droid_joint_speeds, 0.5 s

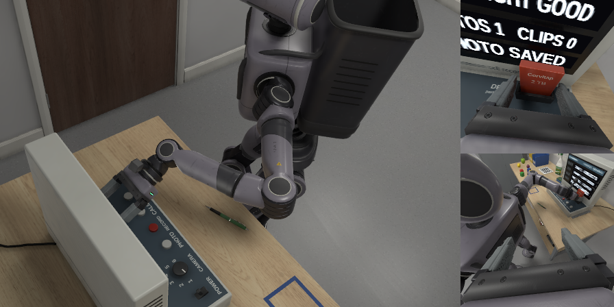R joints 101 26 -45 88 -43 92 -33, 317 -41 405, -34 75 -57, 87 48 10, 94. L joints 107 100 -110 122 -155 70 80, 422 584 107, 61 63 -48, 71 -70 -1, 80. Torso joints 354. Camera 154 1294 1153, -1 -68 -74, -99 -11 11

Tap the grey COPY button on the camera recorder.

[0.00, 0.00, 0.00, 0.00, 0.00, 0.00, 0.00, 0.00, 0.04, 0.03, 0.16, 0.28, 0.28, 0.34, -0.07, 0.57, 0.000]
